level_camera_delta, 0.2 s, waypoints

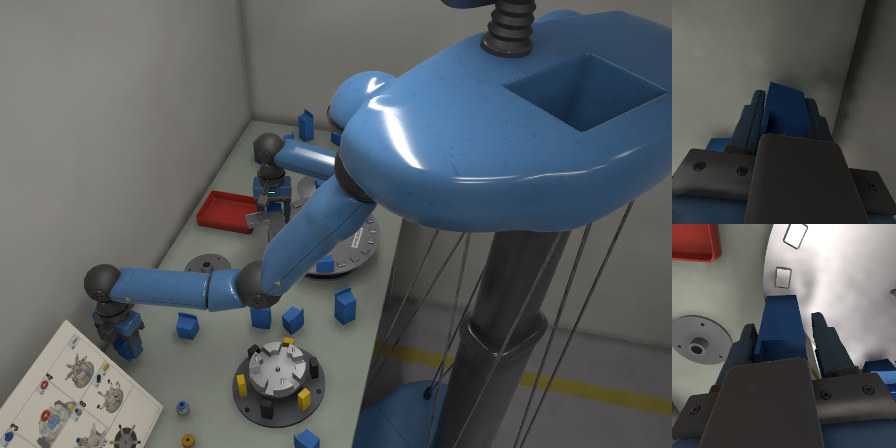R -146 1029 1138, 0 100 0, 100 0 3, 57. L -458 1110 777, -1 100 0, -91 -1 41, 39. Base. Camera 1159, 1 68 73, 100 -2 0

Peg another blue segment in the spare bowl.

R500500500500500500499 L514460523500509499490 B500500500
